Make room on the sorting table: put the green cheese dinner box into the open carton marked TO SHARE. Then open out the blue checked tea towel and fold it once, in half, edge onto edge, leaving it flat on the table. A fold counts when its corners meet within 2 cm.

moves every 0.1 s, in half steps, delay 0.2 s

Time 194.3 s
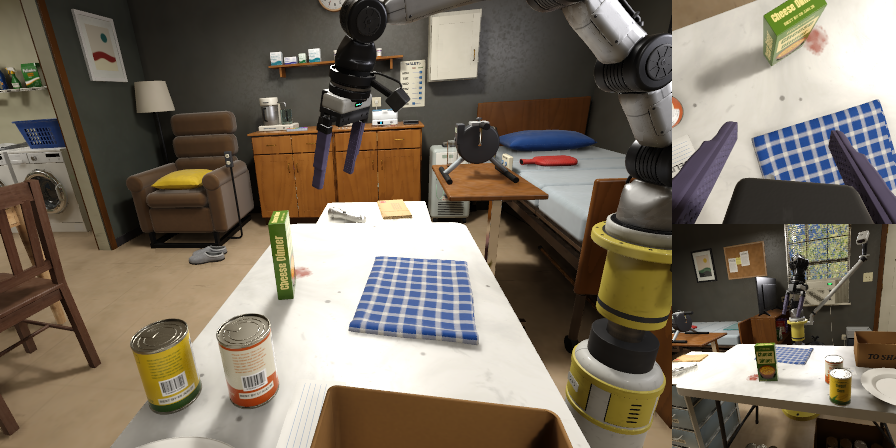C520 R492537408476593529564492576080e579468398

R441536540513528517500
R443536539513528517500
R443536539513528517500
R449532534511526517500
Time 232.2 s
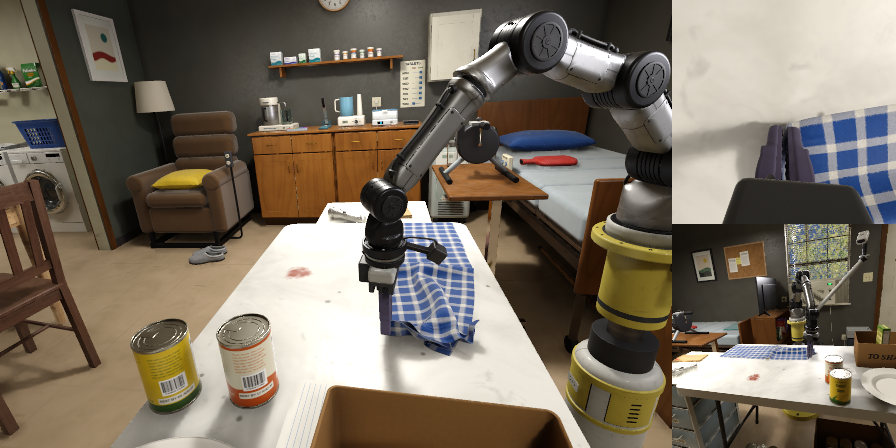C520 R514600382502599515526485595003e565491385

R486510474524488494500
R487510476519490494500
R492506486512494496500
R498502495
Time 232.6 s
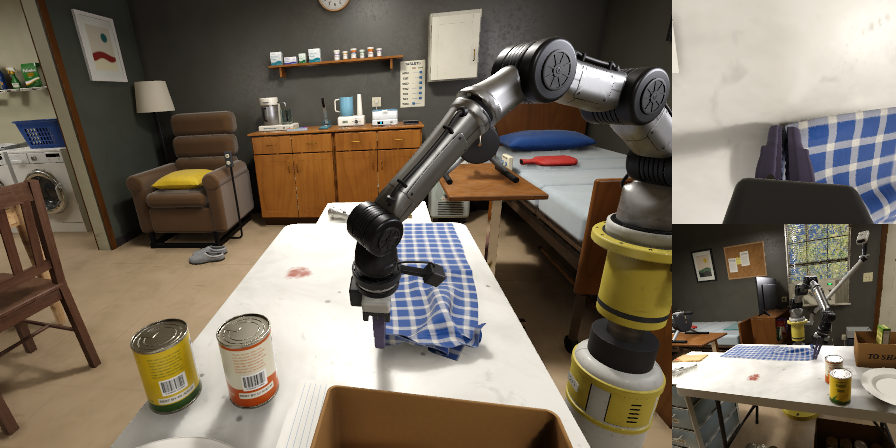C520 R511601376505594534516466593003e562501375

hold
hold
hold
hold
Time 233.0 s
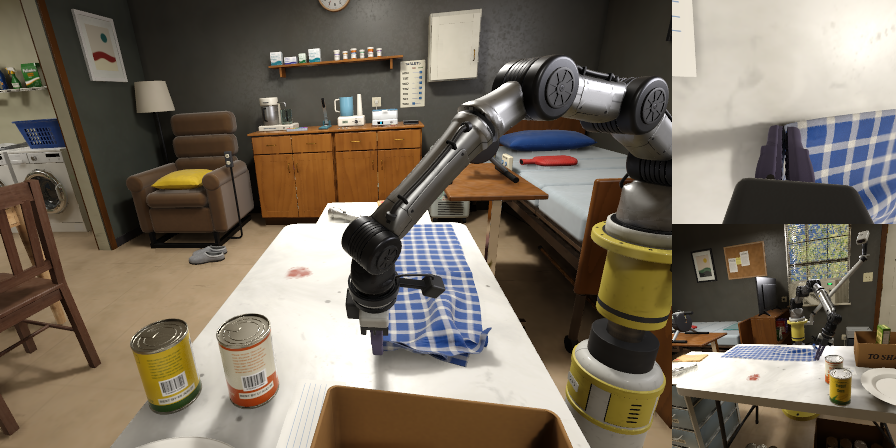C520 R510602375505593537514462592003e562502374

R493502502
R488504504500500500515
R490502503
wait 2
R499500497497500501500
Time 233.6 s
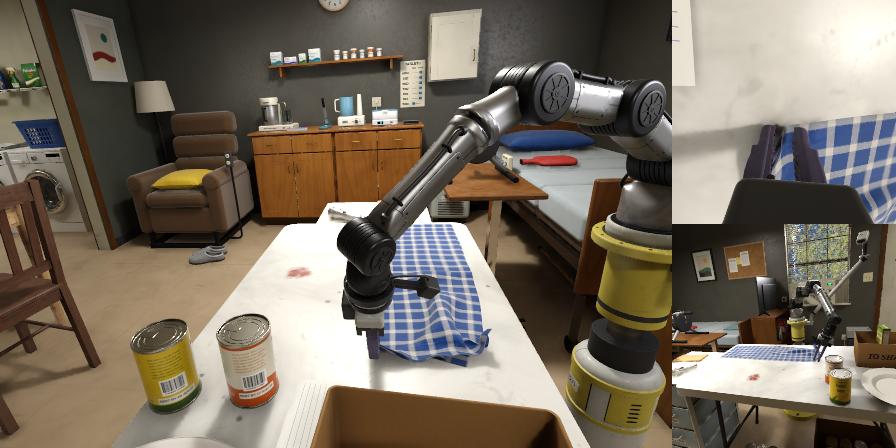C520 R508602375506593537514462592018e561504374

R495502483487500501500
R492500469476500502500
R495484468477500504500
R498464478483500505500
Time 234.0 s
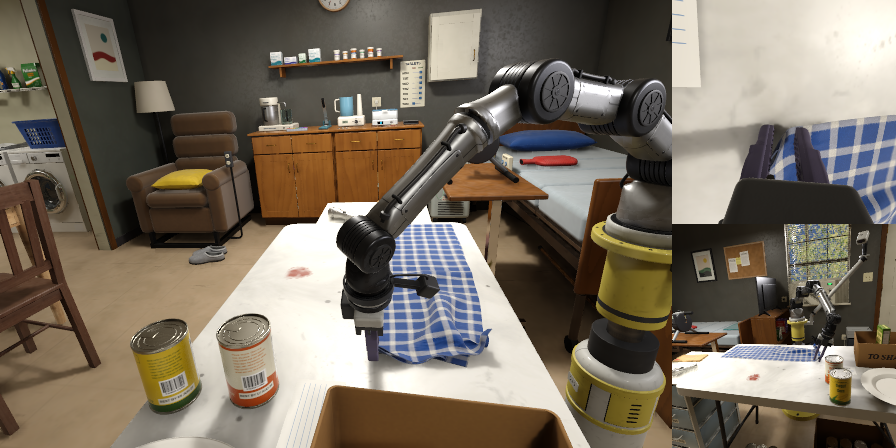C520 R508603373505595531514469594018e561502376

R508446490489502502500
R522442499494508500505
R533458504494520498500
R543478505492530499503
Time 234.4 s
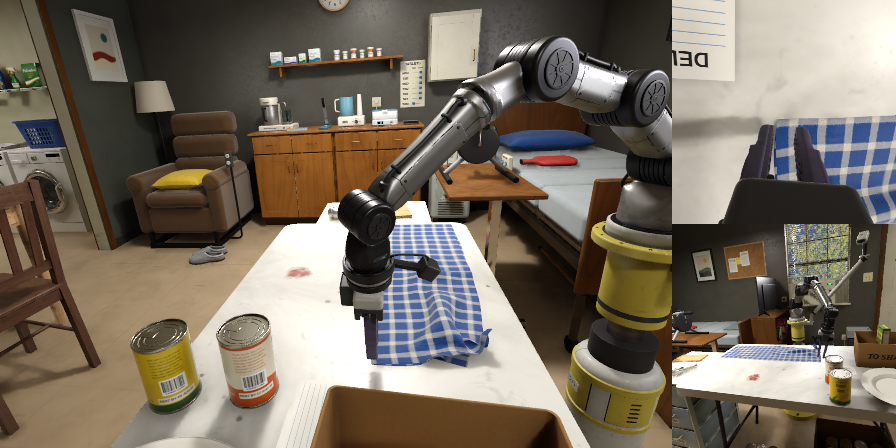C520 R508594369503598520516480597018e566492378

R551490506492536499500
R555494507492536499504
R555498507492536499500
R553496507489536500504
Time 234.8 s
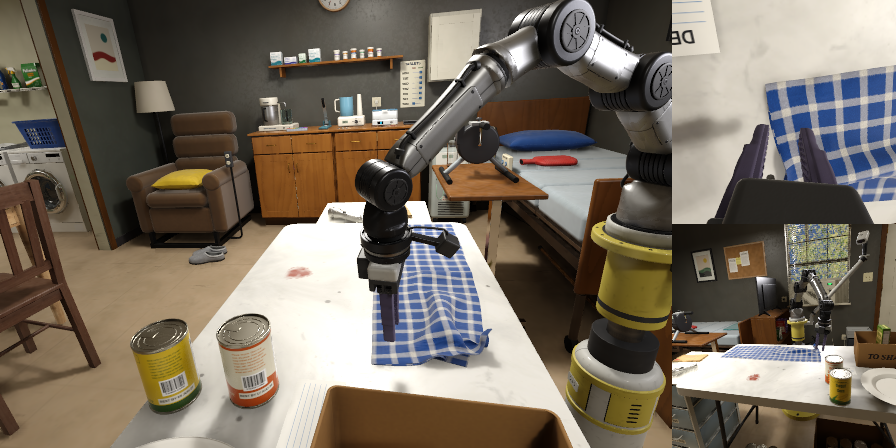C520 R518589370507599513537485592030e571484382

R553496507489536500500
R555496507490536498504
R555496507492536499500
R553494507492536499503
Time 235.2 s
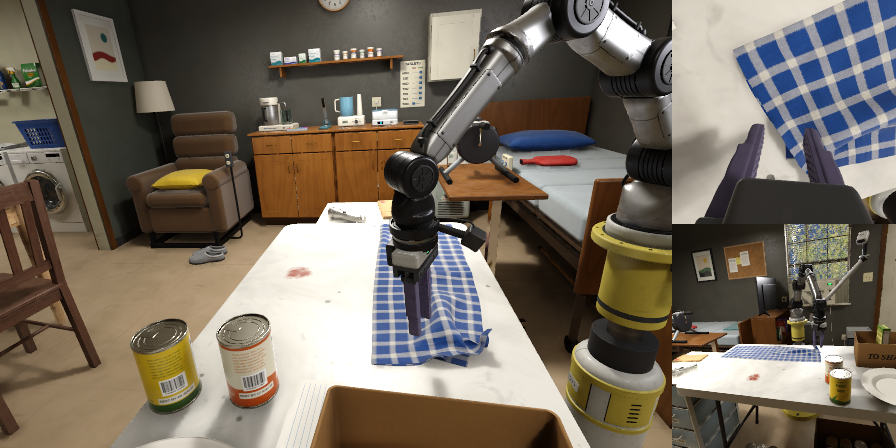C520 R530588372509600503561492579038e577476386

R553496507490536498500
R553496507490536498504
R553496507492534499500
R553494507492534499503
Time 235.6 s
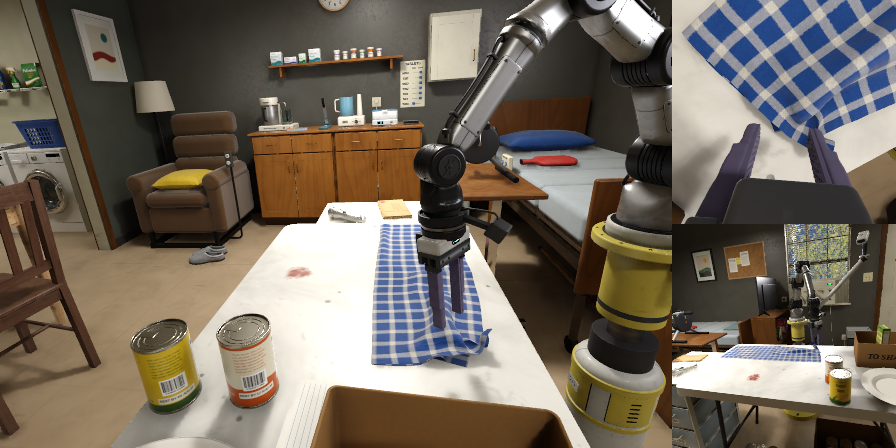C520 R542588373509599494580496560045e583470390

R549496505492532499500
R543496505492528499500
R524498505496518500500
hold
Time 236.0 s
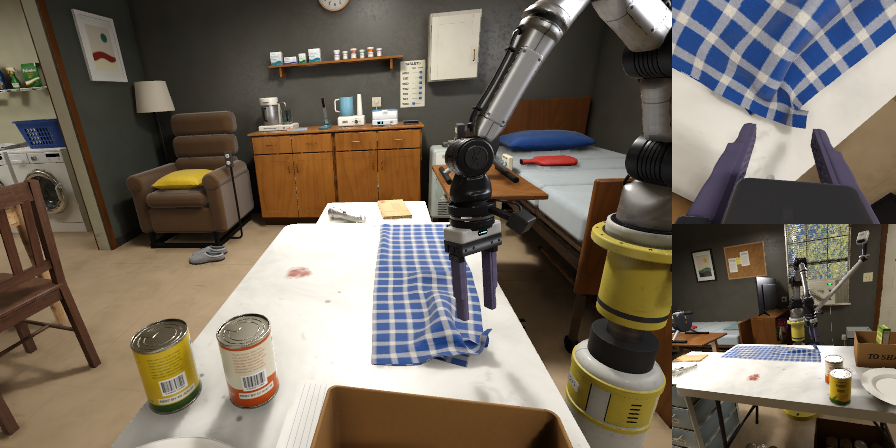C520 R553587375507599486592499538048e590465394

R500500500
hold
R500500500500502500500
R500502500503512499500
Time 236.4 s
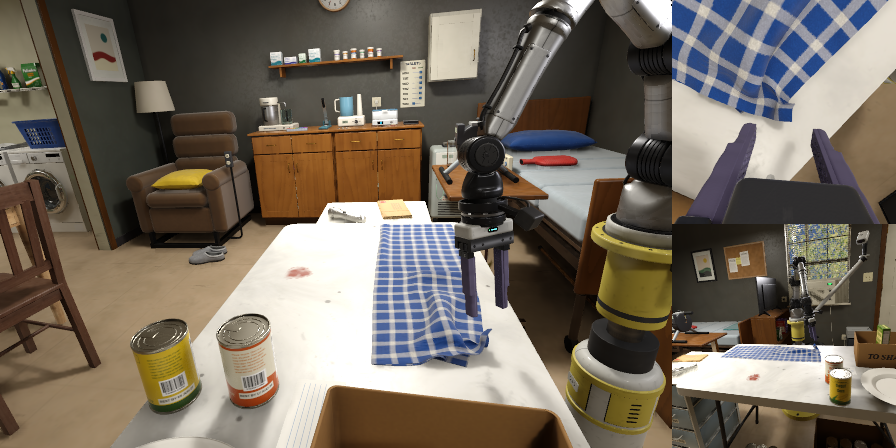C520 R555586375506599484594500533048e591464394

R502506501506526500497
R502508501510532502500
R499508502510534502500
R501508503509534499500
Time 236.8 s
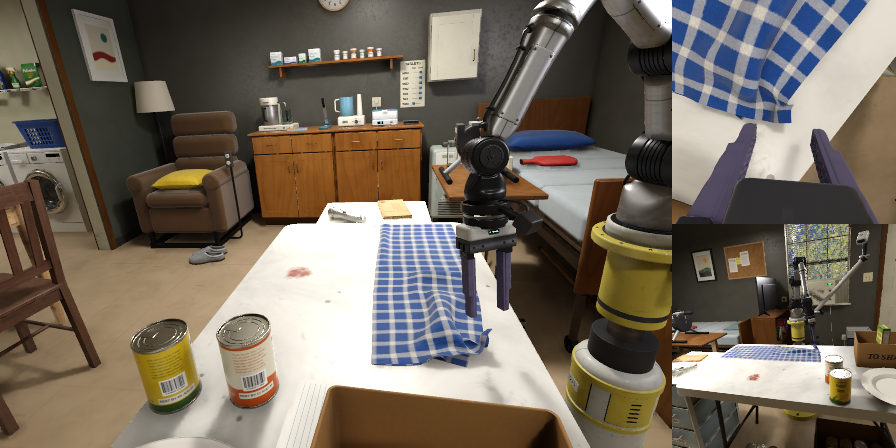C520 R555587375503599488598499518045e591464393

R503508503509534499500
R503508503511534500500
R501510503510534502497
R501512503508534501500
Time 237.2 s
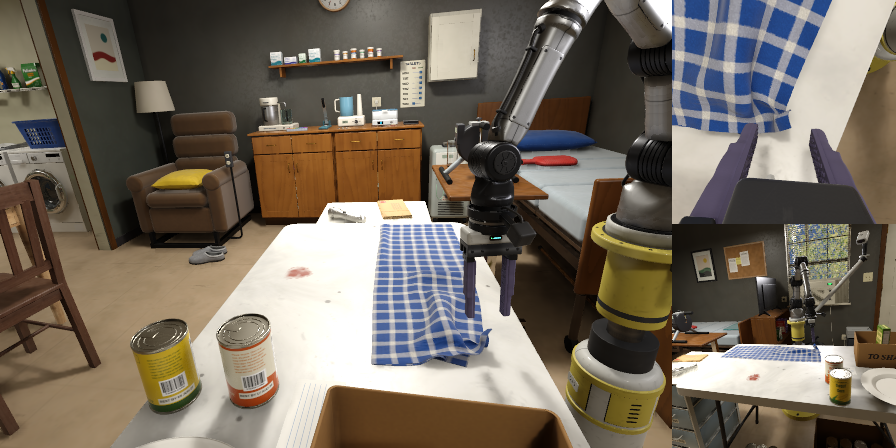C520 R555589376501600494600499492045e591464391

R501516503508530501500
R500528500506518500500
R500538500
R502540501
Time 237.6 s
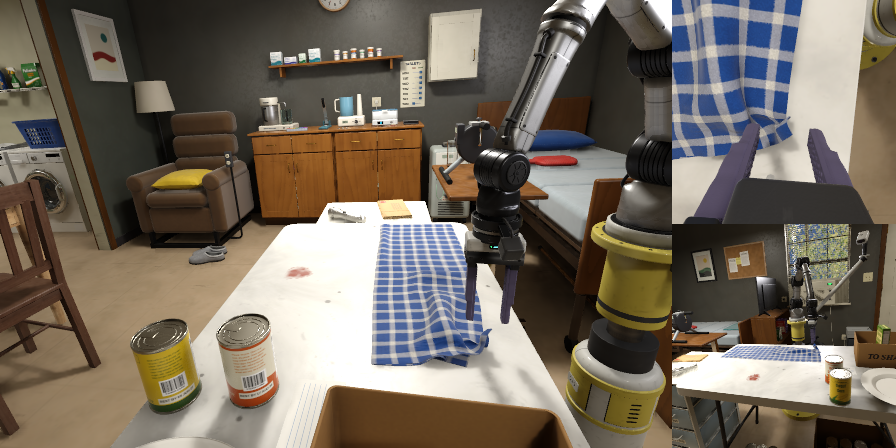C520 R555593376500600500596500472042e589467388

R500536500e471522492
R500522500
hold
hold
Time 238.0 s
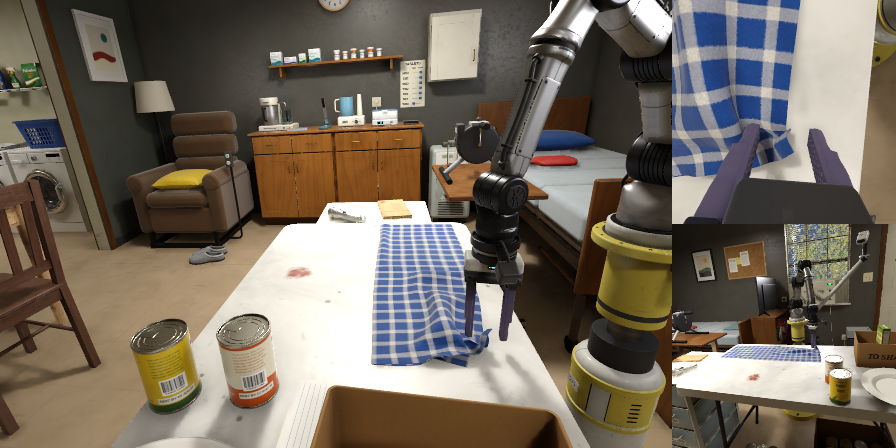C520 R556600376500600500596500472042e584471386

R500500500500500500479
hold
hold
hold
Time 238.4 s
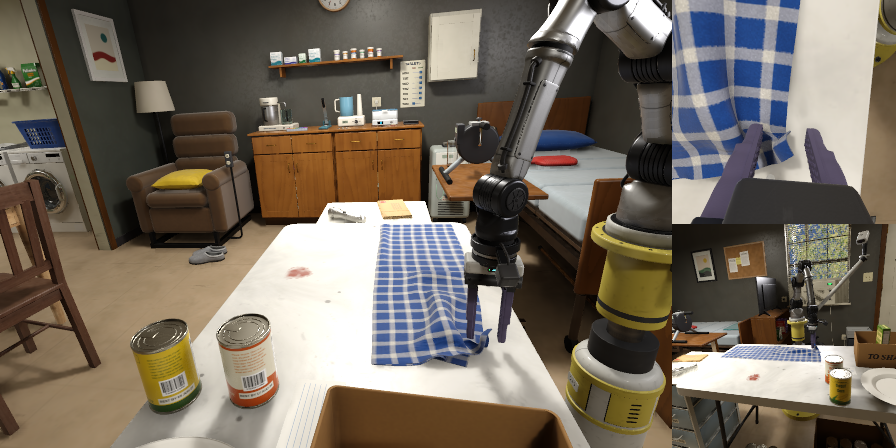C520 R556601376500600500596500472022e584471386

R500500500500500500490
R500500500500500500490
R500500500500500500497
hold
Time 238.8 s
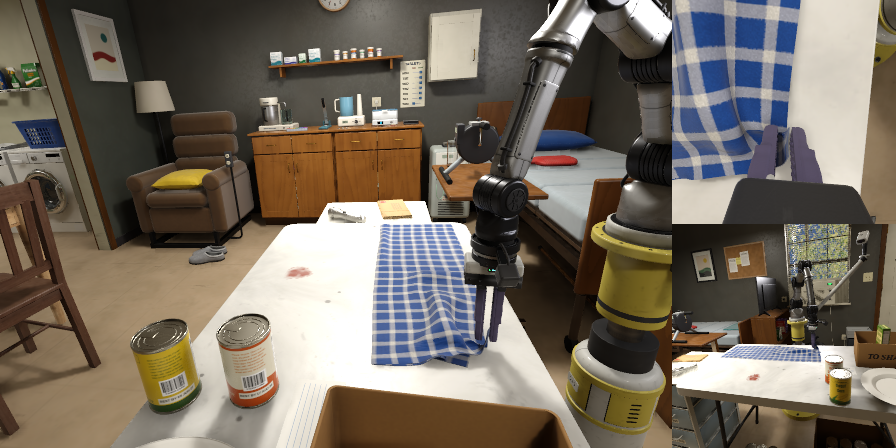C520 R556601376500600500596500472011e584471386

hold
hold
R500500500500500500495
hold
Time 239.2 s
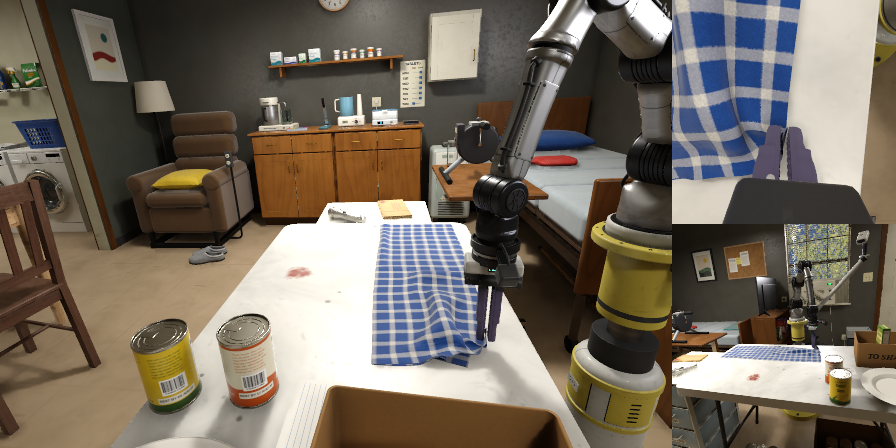C520 R556601376500600500596500472006e584471386

R500496500
R498478499
R497458501
R497454501
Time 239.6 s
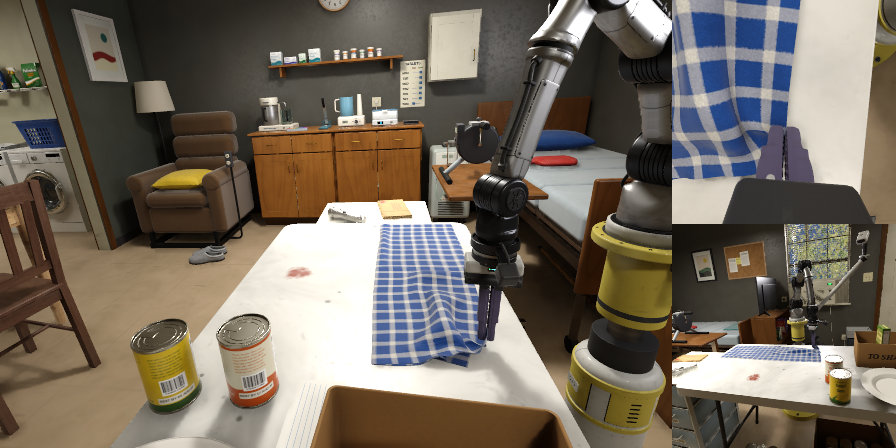C520 R555599376500600500596500472002e585470386

R498460499
R498478499
R500492500
hold
